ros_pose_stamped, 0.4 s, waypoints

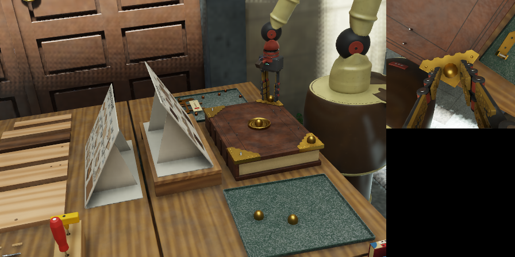R 301 -168 972, 0 0 -100, 38 -93 0, 38. Base. Camera 1263 1250 1720, -34 -82 -46, -91 42 -7
pose: {position: {x: 0.3006, y: -0.1681, z: 0.9722}, orientation: {x: -0.981, y: -0.193, z: 0.001, w: 0.001}}
gripper: {position: 0.0383}
base: {forward: 0.0000, left: 0.0000, turn_left: 0.000}

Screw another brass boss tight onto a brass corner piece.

pose: {position: {x: 0.3001, y: -0.1680, z: 0.9718}, orientation: {x: -0.800, y: -0.600, z: 0.001, w: 0.001}}
base: {forward: -0.0001, left: 0.0001, turn_left: 0.000}
